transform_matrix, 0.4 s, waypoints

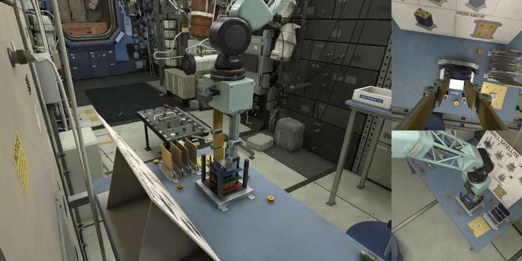R 866 -276 938, 0 0 -100, 0 -100 0, 49. Camera 1262 250 1327, -45 -79 -42, -87 50 -1
matrix: 1.000 -0.001 -0.002 0.866 -0.001 -1.000 -0.001 -0.276 -0.002 0.001 -1.000 0.938; gripper: 0.049

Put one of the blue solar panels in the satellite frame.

matrix: 0.986 0.168 -0.003 0.867 0.168 -0.986 0.002 -0.296 -0.003 -0.002 -1.000 1.003; gripper: 0.013
